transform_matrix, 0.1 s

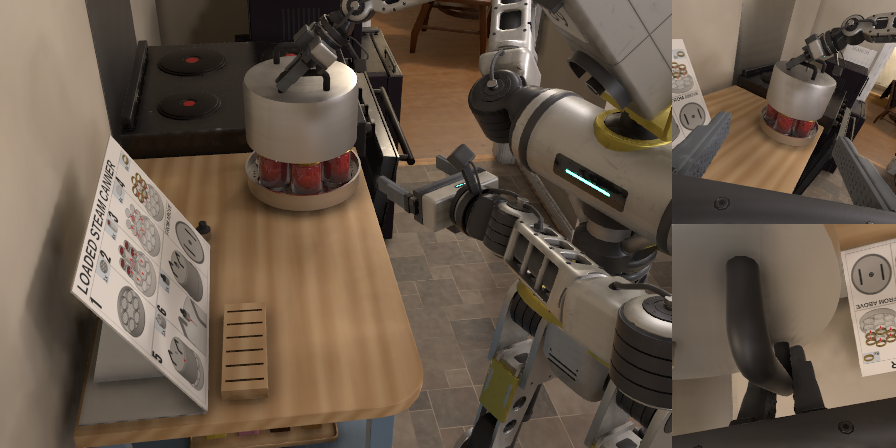R 196 -666 280, 63 -31 -71, 43 90 -1, 14. L 240 -201 327, -5 -99 -13, -100 5 4, 94. Base. Camera 840 490 891, -45 -67 -59, -83 55 1
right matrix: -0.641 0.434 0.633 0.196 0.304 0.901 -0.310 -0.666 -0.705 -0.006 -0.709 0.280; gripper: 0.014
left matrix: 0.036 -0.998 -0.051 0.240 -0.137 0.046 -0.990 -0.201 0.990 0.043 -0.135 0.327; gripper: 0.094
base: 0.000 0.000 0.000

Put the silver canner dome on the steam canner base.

right matrix: -0.647 0.435 0.626 0.195 0.300 0.900 -0.316 -0.665 -0.701 -0.017 -0.713 0.257; gripper: 0.000
left matrix: 0.036 -0.998 -0.051 0.240 -0.136 0.046 -0.990 -0.200 0.990 0.042 -0.134 0.327
